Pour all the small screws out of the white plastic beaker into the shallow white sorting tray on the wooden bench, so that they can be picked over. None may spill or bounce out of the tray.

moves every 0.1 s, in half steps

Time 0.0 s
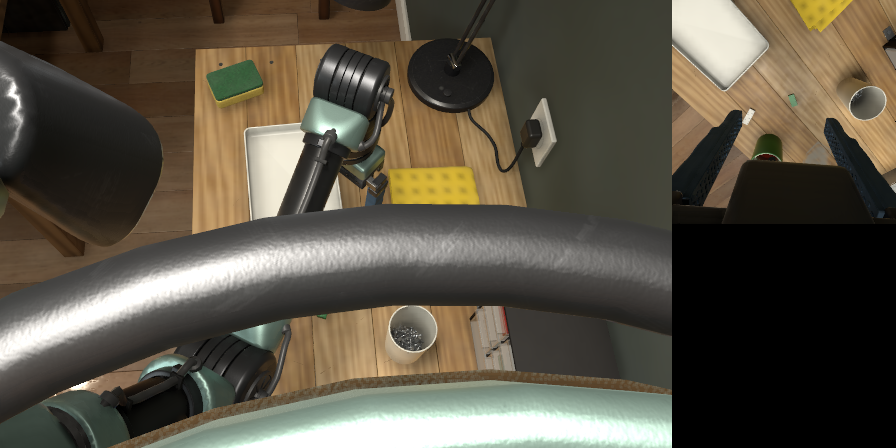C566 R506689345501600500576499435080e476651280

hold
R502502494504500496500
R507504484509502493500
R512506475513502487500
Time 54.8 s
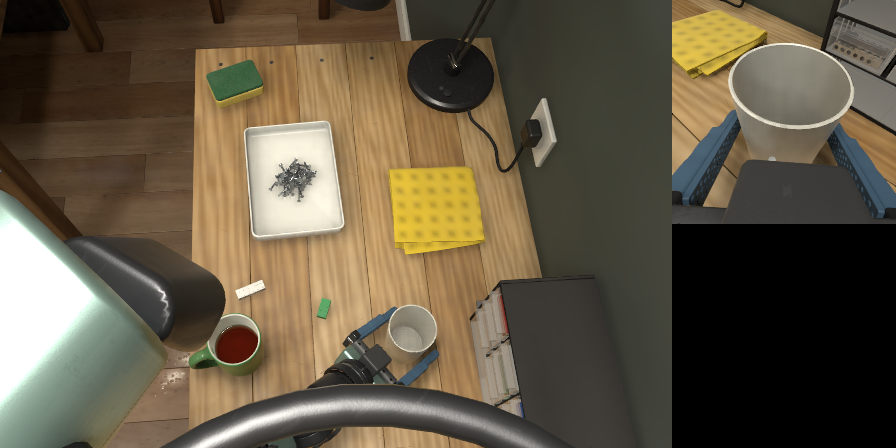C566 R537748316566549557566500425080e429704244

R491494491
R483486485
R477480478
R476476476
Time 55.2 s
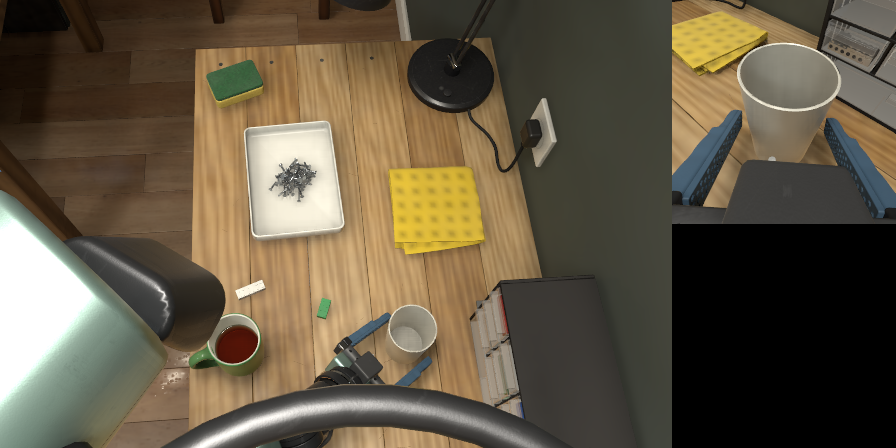C566 R533745312566549557566499425080e425702242

R474472476
R474472476
R476468476
R478466476
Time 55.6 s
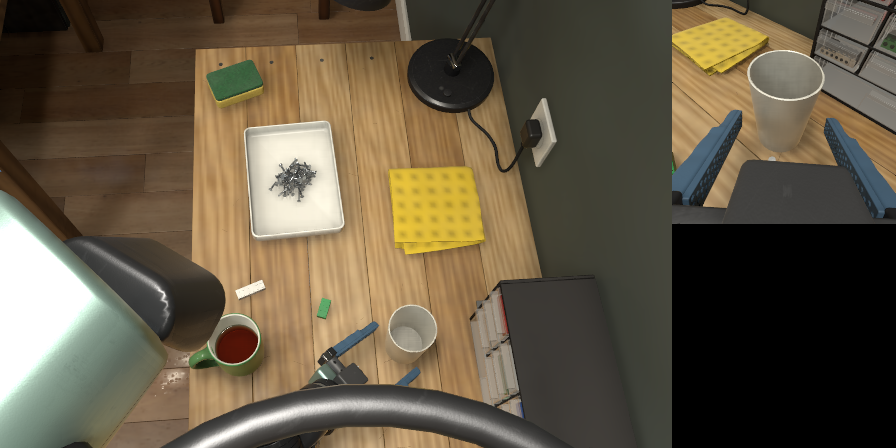C566 R527738306566549557566499425080e418699238

R479466479
R479466483e470484496
R481466487
R483468491
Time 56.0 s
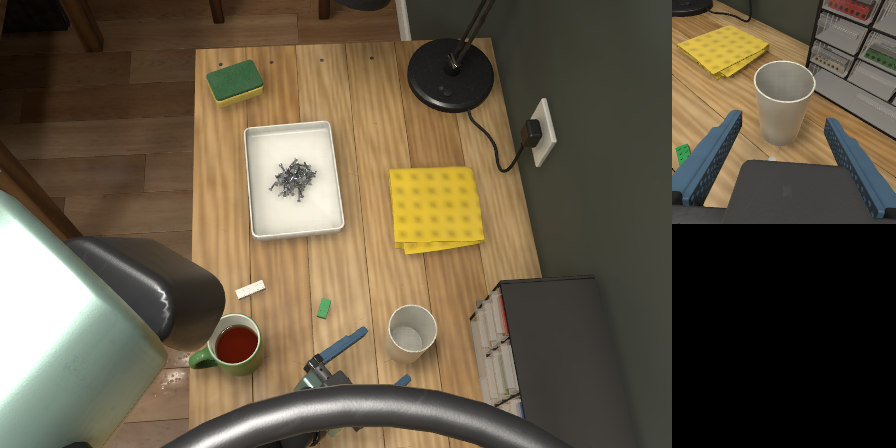C566 R523730303566549557566499425080e412695237

R487470491
R490470493
R494474494
R496480496
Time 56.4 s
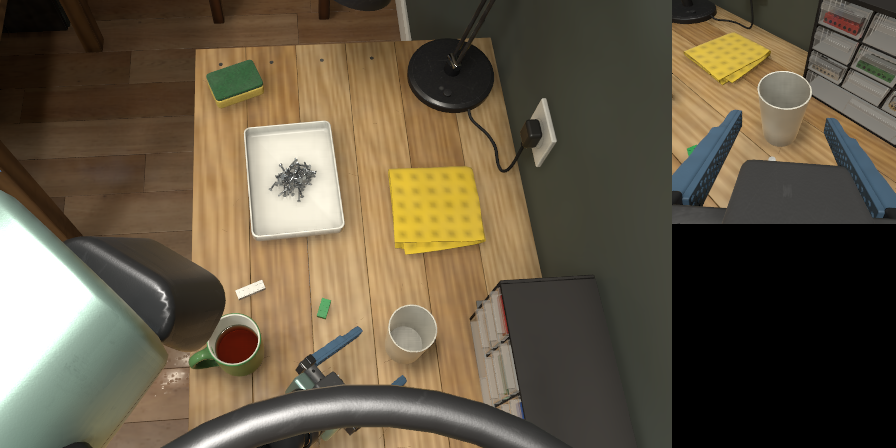C566 R521725301566549557566500425080e409693236

R500488498
hold
hold
hold
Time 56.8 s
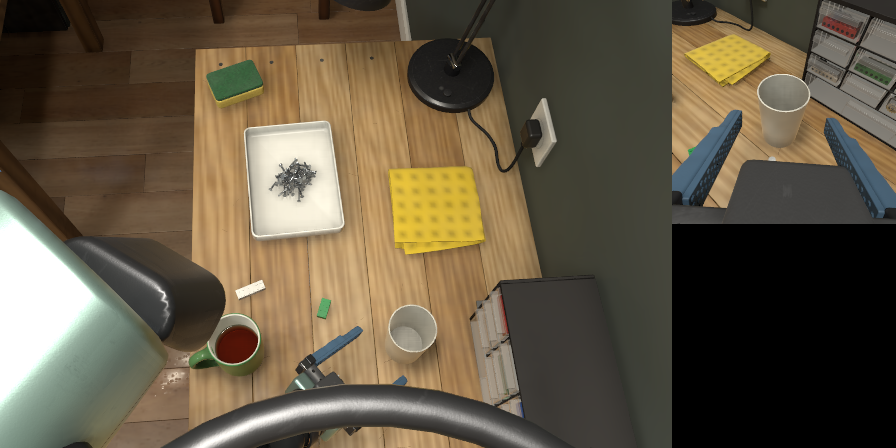C566 R521723301566549557566500425080e409693236

hold
hold
hold
hold
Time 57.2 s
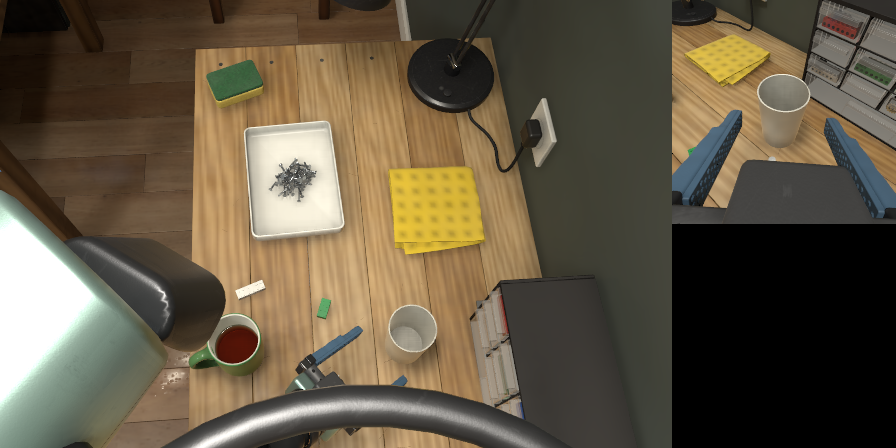C566 R521723301566549557566500425080e409693236

hold
hold
hold
hold
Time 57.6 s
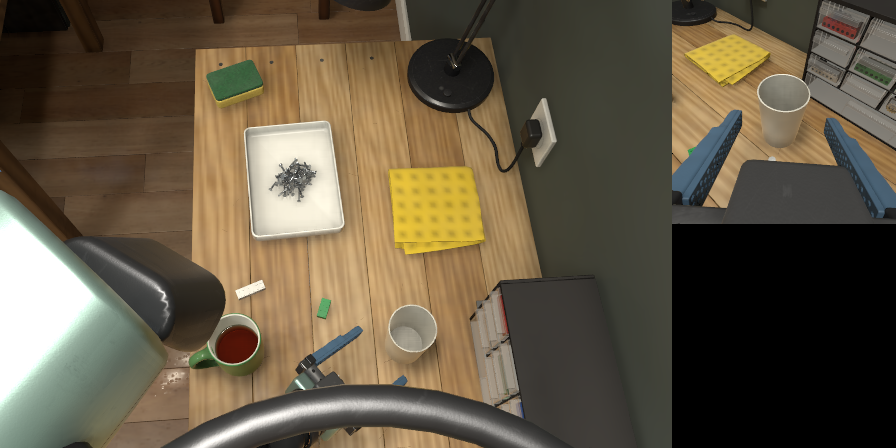C566 R521723301566549557566500425080e409693236

done
